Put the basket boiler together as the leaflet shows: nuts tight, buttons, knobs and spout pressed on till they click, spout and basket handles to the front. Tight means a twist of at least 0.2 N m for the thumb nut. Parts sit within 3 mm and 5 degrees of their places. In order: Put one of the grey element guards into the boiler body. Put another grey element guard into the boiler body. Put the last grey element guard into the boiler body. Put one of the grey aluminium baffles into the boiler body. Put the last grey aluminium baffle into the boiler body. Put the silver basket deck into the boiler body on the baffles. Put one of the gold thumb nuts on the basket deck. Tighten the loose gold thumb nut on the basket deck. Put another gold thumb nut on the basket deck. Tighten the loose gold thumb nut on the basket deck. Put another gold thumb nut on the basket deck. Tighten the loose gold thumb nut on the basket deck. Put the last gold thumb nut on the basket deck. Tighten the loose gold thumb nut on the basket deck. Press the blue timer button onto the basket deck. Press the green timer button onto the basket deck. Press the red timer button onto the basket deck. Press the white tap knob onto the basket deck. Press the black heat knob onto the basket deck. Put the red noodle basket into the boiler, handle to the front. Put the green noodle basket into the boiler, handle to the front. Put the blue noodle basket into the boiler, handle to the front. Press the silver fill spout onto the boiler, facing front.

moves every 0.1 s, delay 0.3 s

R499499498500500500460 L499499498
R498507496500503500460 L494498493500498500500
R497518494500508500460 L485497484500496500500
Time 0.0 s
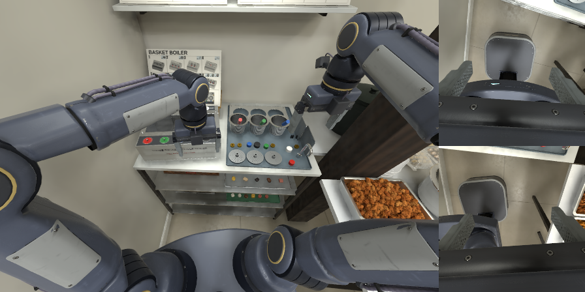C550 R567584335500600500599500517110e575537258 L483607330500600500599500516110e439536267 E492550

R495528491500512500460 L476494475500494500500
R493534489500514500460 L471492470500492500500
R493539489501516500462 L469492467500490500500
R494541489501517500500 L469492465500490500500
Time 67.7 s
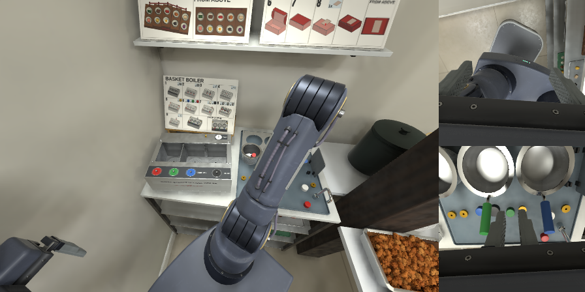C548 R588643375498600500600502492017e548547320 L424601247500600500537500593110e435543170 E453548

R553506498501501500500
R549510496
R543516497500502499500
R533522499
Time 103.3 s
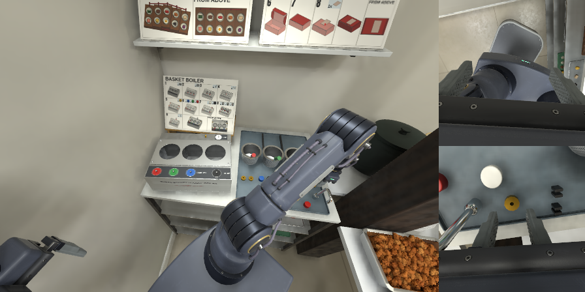C548 R624679351500600500520500598039e575567320 L424601247500600500537500593110e435543170 E453548

R499506499
R498518500
R499526500
R500526500
R500519499
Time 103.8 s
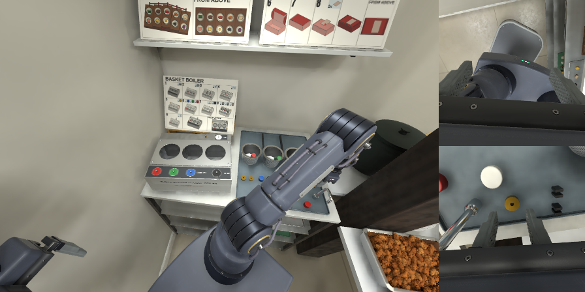C548 R624680351500600500520500598039e576568321 L424601247500600500537500593110e435543170 E453548

R499508499
hold
R499499499
R499499499500500500461
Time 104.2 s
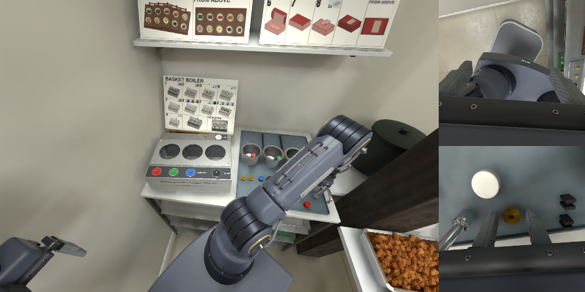C548 R623691351500600500520500598039e579574323 L424601247500600500537500593110e435543170 E453548

hold
hold
hold
hold
hold
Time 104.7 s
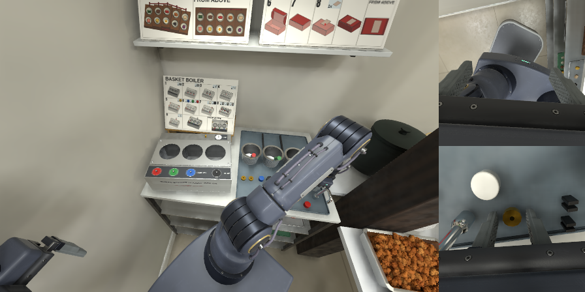C548 R623691351500600500520500598039e579574323 L424601247500600500537500593110e435543170 E453548

hold
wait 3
R499484499
R499468499
R499455499
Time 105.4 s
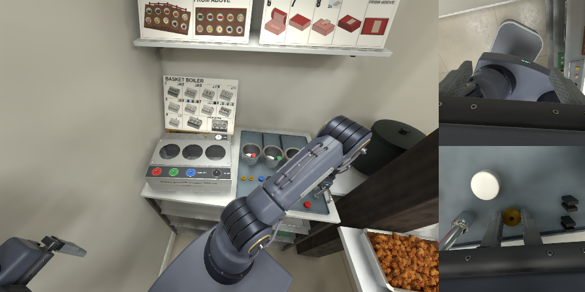C548 R623691351500600500520500598025e579574323 L424601247500600500537500593110e435543170 E453548

R498451499
R496450500500497501500
R492450500500493501500
R482453500500489500500
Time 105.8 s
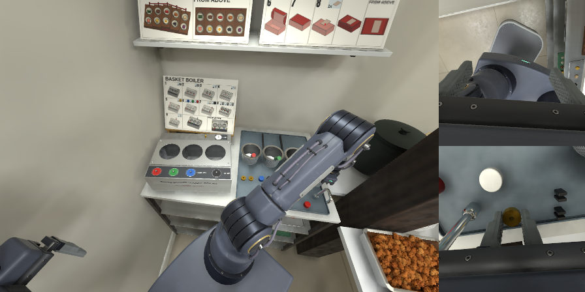C548 R623683350501600500520500598025e575567320 L424601247500600500537500593110e435543170 E453548

R471456501500487500500
R461465503500486500500
R454473505500487500500
R450481505500488501500
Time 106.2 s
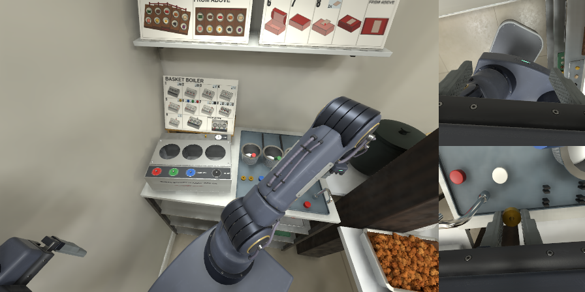C548 R621662351500600500514500599025e566555316 L424601247500600500537500593110e435543170 E453548

R449487505500490501500
R449490506500490500500
R450491507500489500500
R448491507500489501500
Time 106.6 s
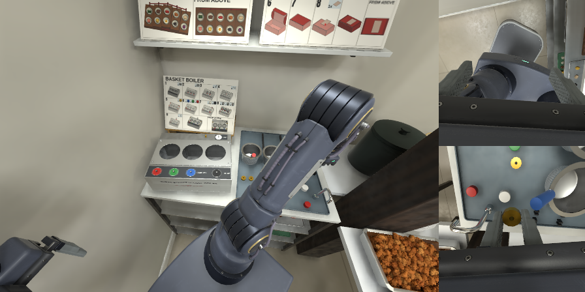C548 R604648352501600500494500600025e552545311 L424601247500600500537500593110e435543170 E453548

R447492505500489501500
R446493504500489500500
R447494503500489500500
R447492505500489500500
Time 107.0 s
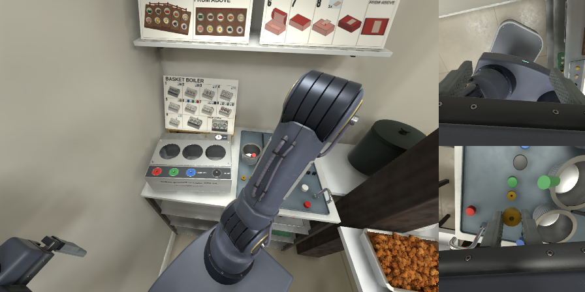C548 R580644355501600500477500597025e540539305 L424601247500600500537500593110e435543170 E453548

R446489506500489501500
R447489505500489501500e488496488
R447491504500489501500
R448494503499490500500
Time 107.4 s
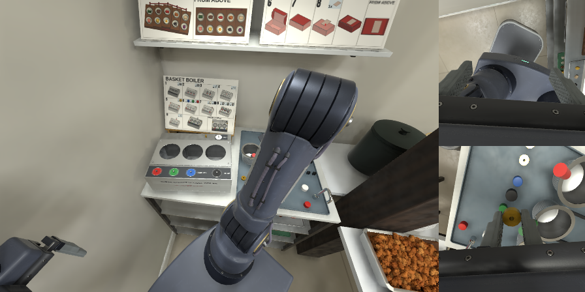C548 R560641356501600501463500593025e533535298 L424601247500600500537500593110e436543170 E453548

R448496504500490500500
R448501505500489501500
R452508505500487501500
R462520504500486500500
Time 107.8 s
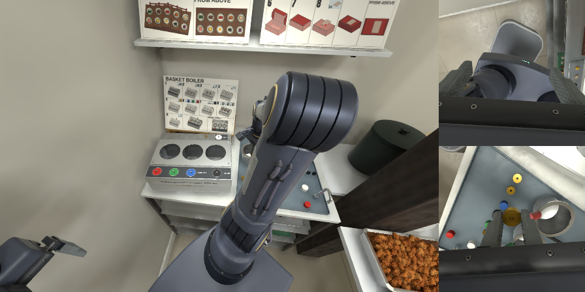C548 R535637358501600500447500585025e530534294 L424601247500600500537500593110e436543170 E453548

R473530504500486500500
R486530503500490501500
R495524501500494501500
R500512499
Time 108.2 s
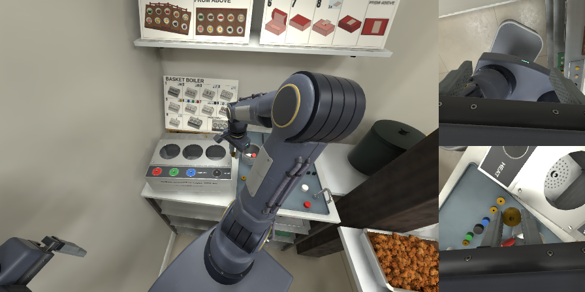C548 R515641359501600500433501574025e536536300 L424601247500600500537500593110e436543170 E453548

hold
R500499499
hold
hold
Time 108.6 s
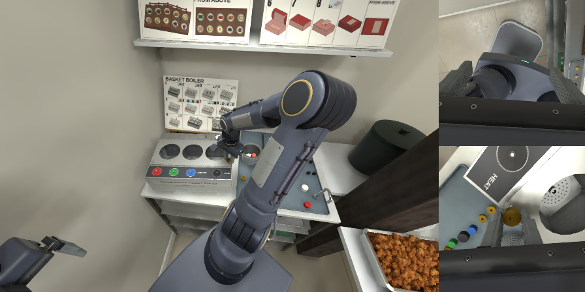C548 R511651360500600500426501567025e543541310 L424601247500600500537500593110e436543169 E453548

R500501499
R501502499
R501504499
R500505500
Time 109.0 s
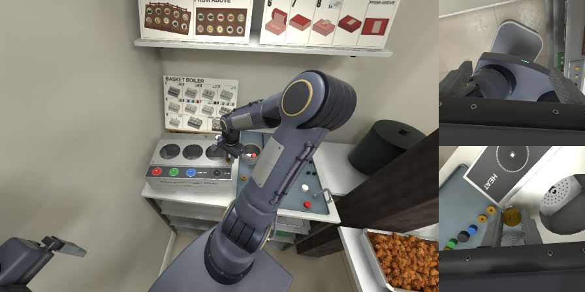C548 R511651360500600500426500567025e543541310 L424601247500600500537500593110e436543170 E453548

R500506500
R500505500
R500505499
R500505499501500500500e506504505
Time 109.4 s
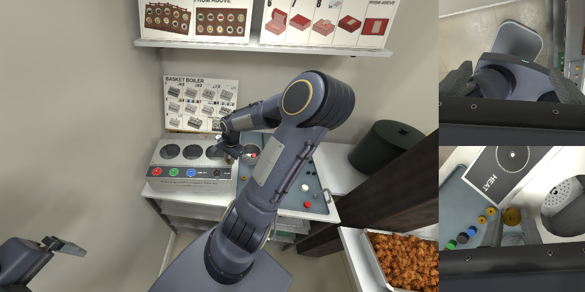C548 R511653360500600500426500567025e544542312 L424601247500600500537500593110e436543170 E453548

R500504499e505503503
hold
hold
hold
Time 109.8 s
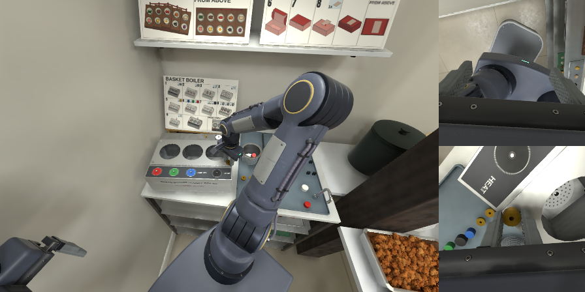C548 R511656360500600500426500567025e545544314 L424601247500600500537500593110e436543170 E453548

R500501499500523500500
R500501499500547500500
R500501498500556500500
R500501498500557500500
R500501497501558500500
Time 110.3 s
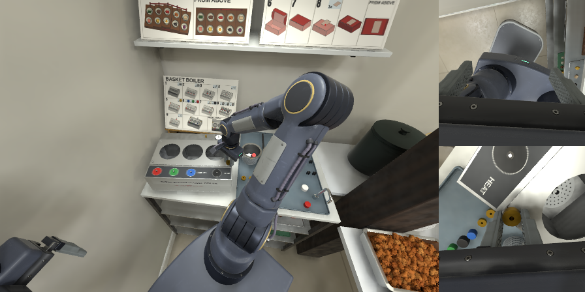C548 R511656360500600500428500569025e545544315 L424601247500600500537500593110e436543170 E453548

R499501497501557500500
R499501497500557501500
R499501497500558501500
R499501498500559501500
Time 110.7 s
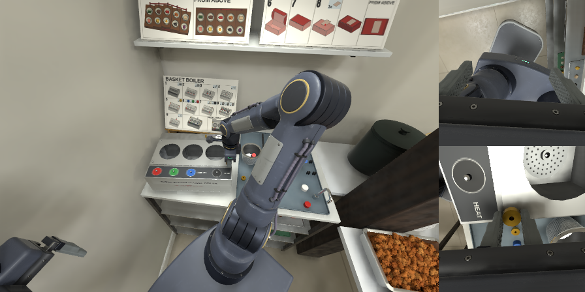C548 R512656360501600500501500600025e543542314 L424601247500600500537500593110e436543170 E453548

R498501498500559500500
R498501498500557500500
R498501498500558501500e501501501
R498501498500558501500
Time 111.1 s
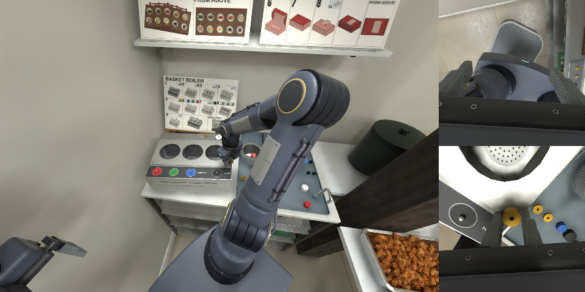C548 R511656359500600501581499559025e542542313 L424601247500600500537500593110e436543170 E453548

R498501498500559501500
R498501499500559501500
R499501499500559501500
R499501500500557501500
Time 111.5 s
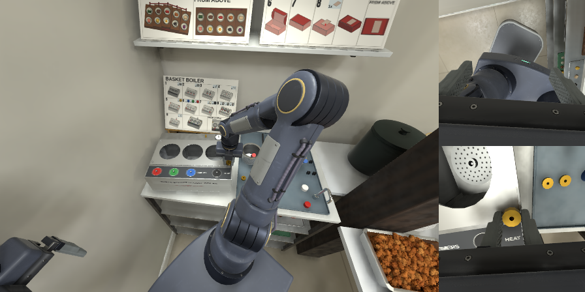C548 R511656359501600501600499491025e541542313 L424601247500600500537500593110e436543170 E453548

R499501500500558500515
R499501500500559500508
R499501500500550501500
R499501499500512501500
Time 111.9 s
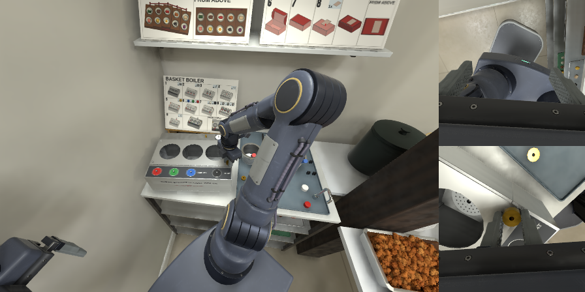C548 R510656359500600500551500414024e540542313 L424601247500600500537500593110e436543170 E453548

R499500498500469500500
R500499498500448500500
R501499498500444500500e505501499
R501499498500444500500
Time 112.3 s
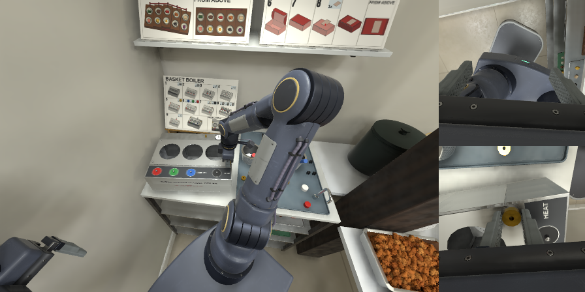C548 R510656360500600500492500400027e539542314 L424601247500600500537500593110e436543170 E453548

R502500498500442500500
R501499498500442500500
R502499498500443500500
R502499499500444500500
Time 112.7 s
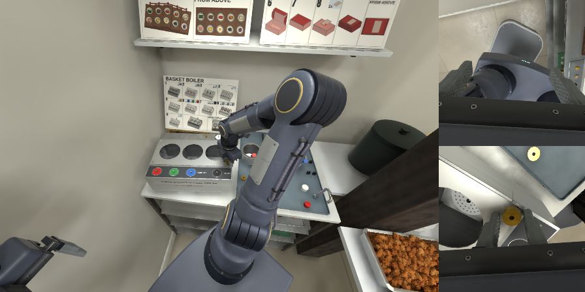C548 R510656359500600500568500427032e541542313 L424601247500600500537500593110e436543170 E453548

R501499499500444500500
R501499499500442499500
R502500500500443499500
R502500500500443500500e505502502
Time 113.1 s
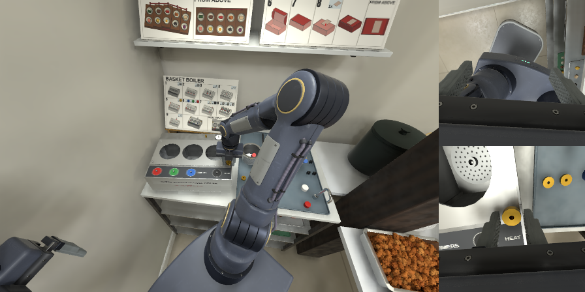C548 R511656358500600500600500491032e541542313 L424601247500600500537500593110e436543170 E453548

R501499501500443500500
R501499500500444499500
R500499500500443499500
R500499501500444500500
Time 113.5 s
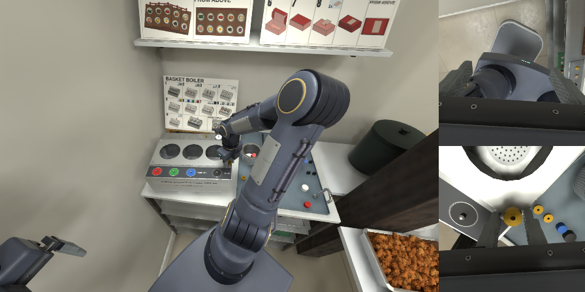C548 R511656359500600500565500576032e542542313 L424601247500600500537500593110e436543170 E453548

R500499502500443500481
R500500502500442500500
R500500501500451500500e506504503
R501499499500489500500
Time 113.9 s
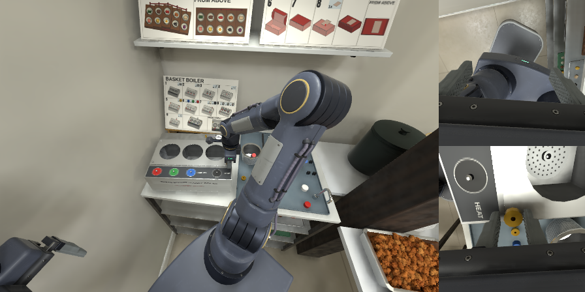C548 R511656359501600501499499600032e543543313 L424601247500600500537500593110e436543170 E453548

R501499499500531500500
R500500498500553500500
R500500497500557500500
R500500497500558500500
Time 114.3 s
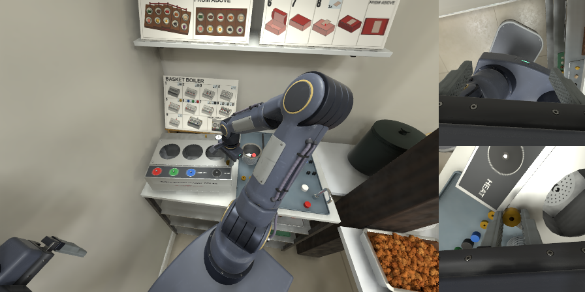C548 R511656360500600500437500577024e545543314 L424601247500600500537500593110e436543170 E453548

R499500497500557500500
R499500497500558500500
R498500497500557500500
R498499497500557500500
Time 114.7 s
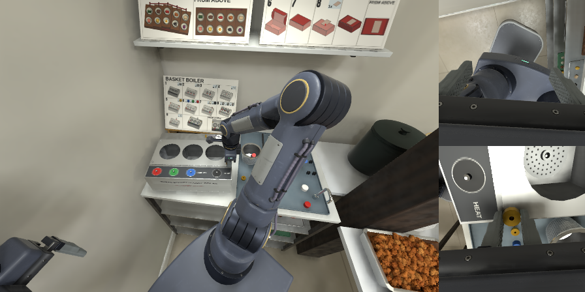C548 R512656359500600500510500599023e543542313 L424601247500600500537500593110e436543170 E453548

R498499497501557500500
R498499498501556500500
R498499498500556501500
R498499499500557501500e502501501
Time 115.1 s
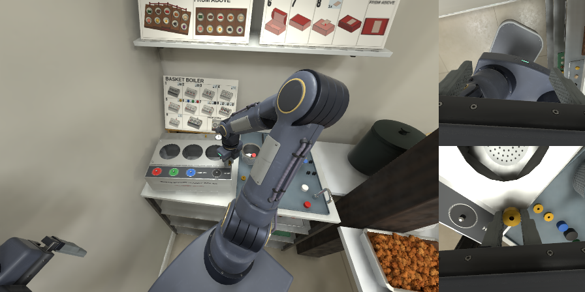C548 R511656359501600500582499558023e541542313 L424601247500600500537500593110e436543170 E453548

R498499499500558500500
R498499499500557501500
R498499499501557501500
R498499499501556500500
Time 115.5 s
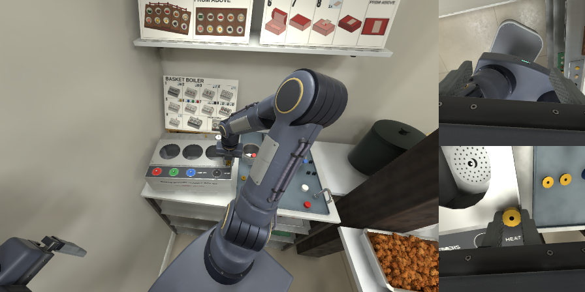C548 R511656359501600500598499479023e541542313 L424601247500600500537500593110e436543170 E453548

R498500500500558500514
R498500500500557501510
R499500500501549501500
R499500499500512500500
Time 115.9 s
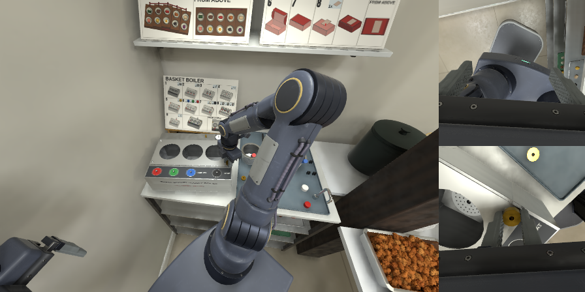C548 R510656359501600500551500414023e540542313 L424601247500600500537500593110e436543169 E453548

R500499499500469500500
R500499498500448500500
R500499497500444500500
R501499498500443500500
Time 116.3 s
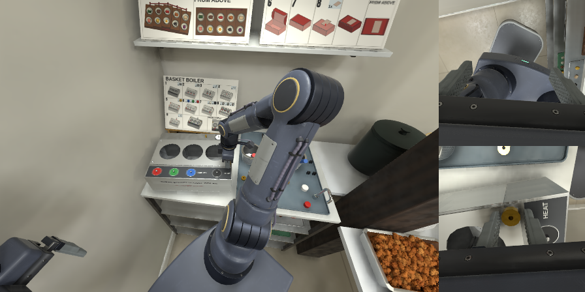C548 R510656359501600500496500400033e540542314 L424601247500600500537500593110e436543170 E453548

R502499499500442500500e505501500
R502500499500443500500
R502500498500443500500
R501499499500443500500
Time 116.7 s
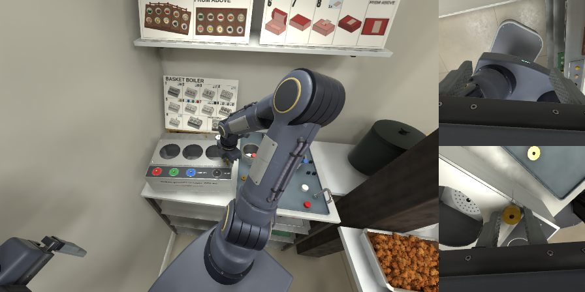C548 R510656359500600500560500420033e540541313 L424601247500600500537500593110e436543170 E453548

R501499499500443499500
R502500500500443499500
R502500500499442500500
R502499501499444500500
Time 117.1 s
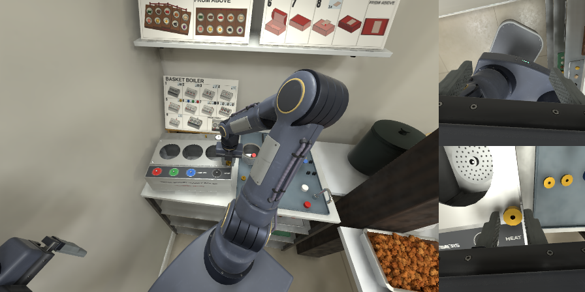C548 R510656358500600500600500502033e541542313 L424601247500600500537500593110e436543170 E453548

R502499501500443500500
R502499501500443500500e505502500
R501500500500443500500
R501500500500443500500
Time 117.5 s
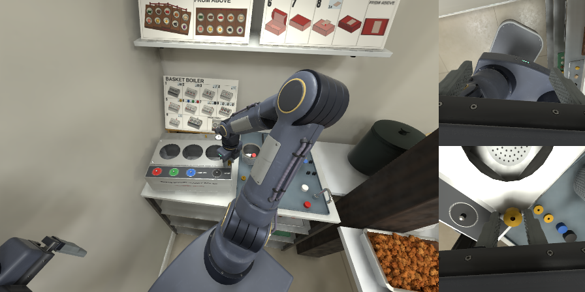C548 R511656359500600500573500568033e542542314 L424601247500600500537500593110e436543170 E453548

R500499501500443500480
R500499501500444500500
R500499500500446500500e506502501
R500499500500466500500
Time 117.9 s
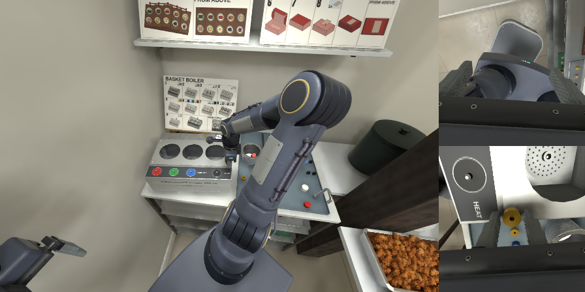C548 R512656359500600500488500599033e544543314 L424601247500600500537500593110e436543170 E453548

hold
R500499499501498500500
hold
hold
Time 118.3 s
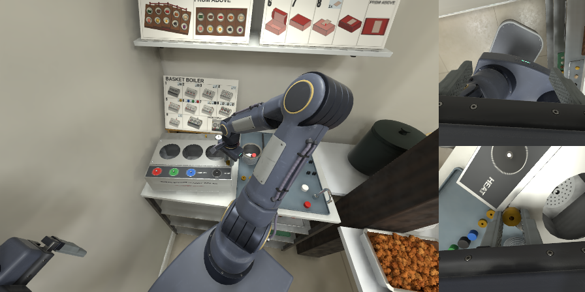C548 R511656360500600500427500568024e546544315 L424601247500600500537500593110e436543170 E453548

hold
R501499498500524500500
R501499498500547500500
R501499498500557500500
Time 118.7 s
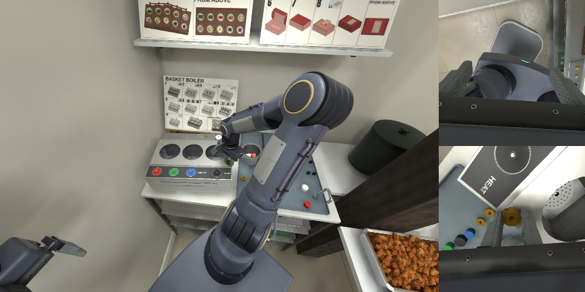C548 R511656360500600501425500567024e545544314 L424601247500600500537500593110e436543170 E453548

R501499498500556500500
R500499498500557500500
R500499498500558500500
R499500497501558500500
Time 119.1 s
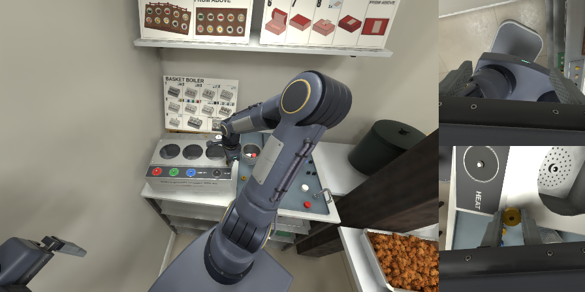C548 R512656360500600500480500598024e544543314 L424601247500600500537500593110e436543170 E453548

R499500498501557500500
R499500498500557500500
R498500498500557501500
R498500498500556501500e501501501
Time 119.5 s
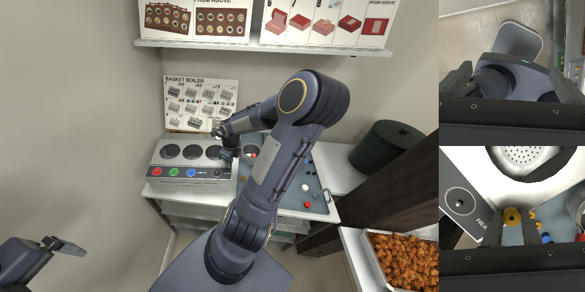C548 R512656359501600500550499586024e542542313 L424601247500600500537500593110e436543170 E453548

R498500499500557500500
R498499499500558500500
R498499499500558501500
R498499499500556501500
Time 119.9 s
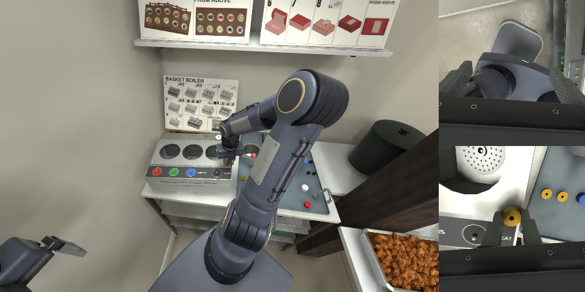C548 R511656359501600500599499511024e541542313 L424601247500600500537500593110e436543170 E453548

R499499500501557500500
R499499500501558500500
R499499500501557500514
R499499500500557501508
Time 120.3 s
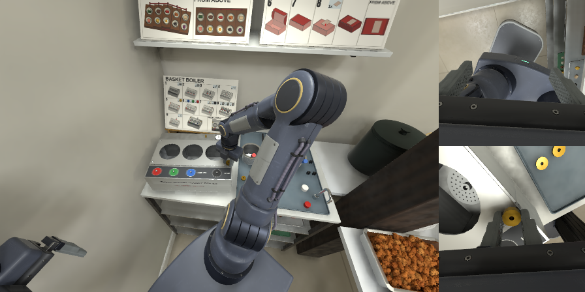C548 R510656359500600500581500442024e541542313 L424601247500600500537500593110e436543170 E453548

R499500500500549501500
R500500500501511500500
R501500499501469500500
R500500498500447500500e505501500
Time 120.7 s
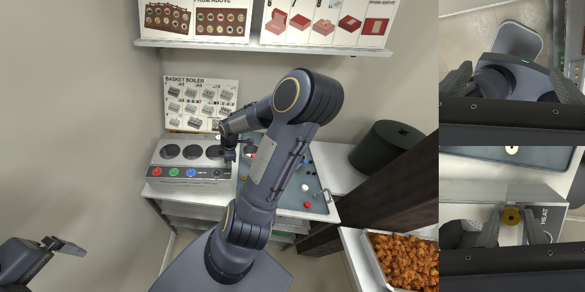C548 R510656359500600500501500400038e540542314 L424601247500600500537500593110e436543170 E453548

R500500498500444500500
R501500498500442500500
R501499499500443500500
R502499499500442500500
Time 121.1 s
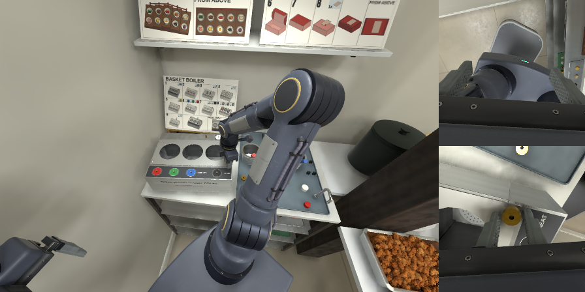C548 R510657359500600500543500410032e540542314 L424601247500600500537500593110e436543170 E453548

R503499499500444500500
R502499498500443499500
R501499499500443499500
R502499499500442500500
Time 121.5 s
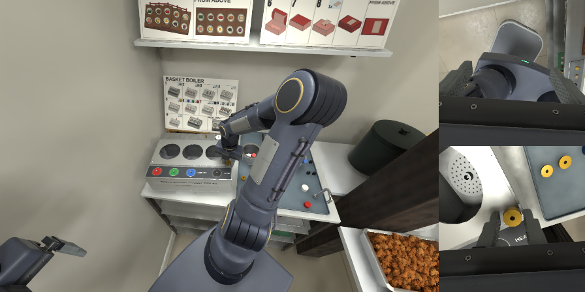C548 R510657359500600500592500461032e541542314 L424601247500600500537500593110e436543170 E453548

R502499500500442500500e505502500
R502499500500443500500
R501499501500444500500
R500499501500443499500
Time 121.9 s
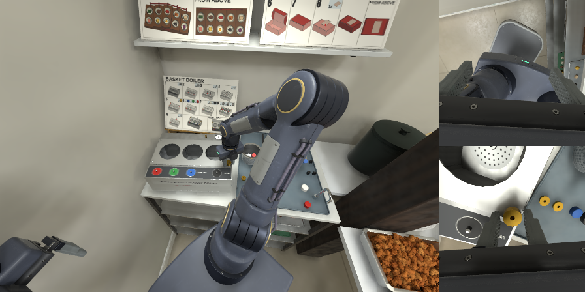C548 R511656359500600500586500552032e541542313 L424601247500600500537500593110e436543170 E453548

R500500500500443499500
R500500500500442500500
R500500501500444500481
R500499501500444500500e507504503
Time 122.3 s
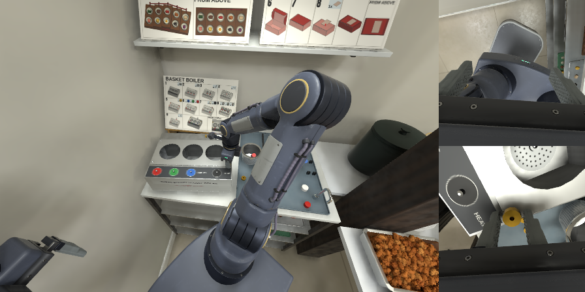C548 R511656359501600501519499598032e543542313 L424601247500600500537500593110e436543170 E453548

R500499501500450500500
R501499499500489500500
R500499498500531500500
R500498498500553500500
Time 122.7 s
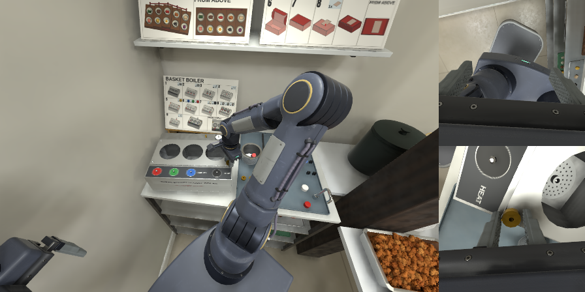C548 R511656360500600500441500581025e545544314 L424601247500600500537500593110e436543170 E453548

R500498497500557500500
R500499497500557500500
R500499497500558500500
R500499497500558500500
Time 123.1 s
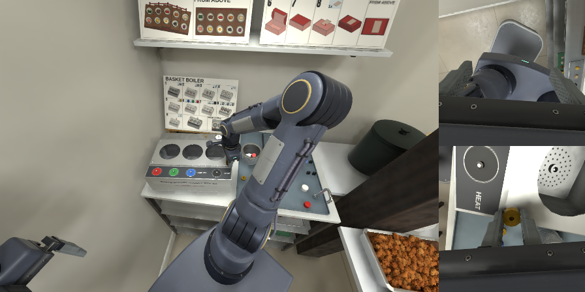C548 R511656360500600500479500598023e544543314 L424601247500600500537500593110e436543170 E453548

R499499497500557500500
R499499498500557500500
R499499498501557500500
R498499498501558500500
